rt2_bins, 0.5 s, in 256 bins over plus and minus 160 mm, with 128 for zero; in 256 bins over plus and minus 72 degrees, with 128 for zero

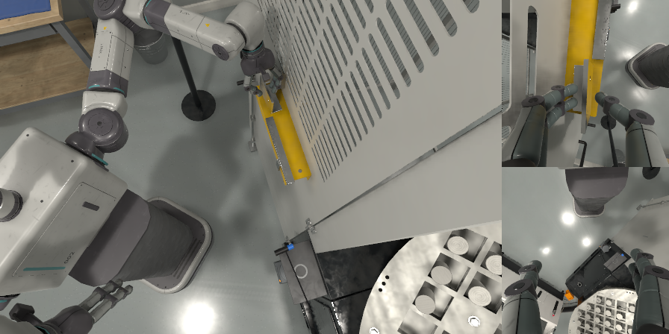R 328 -71 656, 0 0 -100, 0 100 0, 126, tips 0 -75 146, 12 74 147, -12 74 147. L 312 614 442, 30 -3 -95, -65 -73 -18, 25, tips 0 23 145, 12 -19 146, -12 -19 146. Camera 519 156 1270, -15 26 -96, 87 49 -1

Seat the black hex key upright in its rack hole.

0 128 128 128 128 128 128 0 128 128 128 128 128 128 128 128 128 125 128 147 128 128 128 196 128 127 129 128 128 128 128 128 128
